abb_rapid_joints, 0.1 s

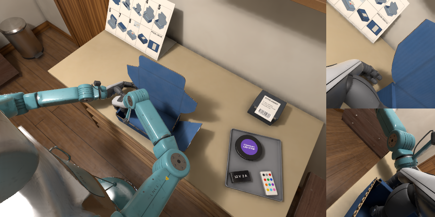R joints 66 3 -76 76 74 -60 -30, 436 124 22, 0 0 -100, -6 100 0, 5, tips 15 31 124, 21 52 125, 3 52 125. L joints 24 43 -42 102 28 -15 114, 537 132 51, 31 -93 -18, -88 -36 33, 88, tips 28 7 123, 21 -96 126, 4 -96 125. Torso joints 291. Base. Camera 207 -287 833, 39 29 -87, 61 -79 1
T_ROB_R: MoveAbsJ [66.4,3.0,-75.6,75.7,74.1,-59.8,-30.1], vmax, fine, tool0;
T_ROB_R: g_MoveTo 5.5;
T_ROB_R: Set_thumb [14.8,31.4,124.0];
T_ROB_R: Set_index [21.2,51.8,124.7];
T_ROB_R: Set_middle [3.5,51.9,125.1];
T_ROB_L: MoveAbsJ [23.5,43.2,-41.7,102.1,28.4,-15.4,114.3], vmax, fine, tool0;
T_ROB_L: g_MoveTo 87.6;
T_ROB_L: Set_thumb [28.3,6.8,123.2];
T_ROB_L: Set_index [20.9,-95.8,125.6];
T_ROB_L: Set_middle [4.2,-95.6,124.9];
Set_torso [291.2];
Set_base [0.0,0.0,0.0];

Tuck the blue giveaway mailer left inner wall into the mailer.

T_ROB_R: MoveAbsJ [66.4,2.9,-75.5,75.2,74.3,-60.0,-30.4], vmax, fine, tool0;
T_ROB_R: g_MoveTo 0.0;
T_ROB_R: Set_thumb [15.8,36.4,123.0];
T_ROB_R: Set_index [21.0,49.2,123.7];
T_ROB_R: Set_middle [4.4,48.1,123.4];
T_ROB_L: MoveAbsJ [22.4,42.0,-41.4,100.3,26.2,-14.5,113.1], vmax, fine, tool0;
T_ROB_L: g_MoveTo 71.8;
T_ROB_L: Set_thumb [0.0,-12.0,123.1];
T_ROB_L: Set_index [20.8,-95.3,125.5];
T_ROB_L: Set_middle [4.2,-95.8,124.9];
Set_torso [290.3];
Set_base [0.1,0.0,0.0];
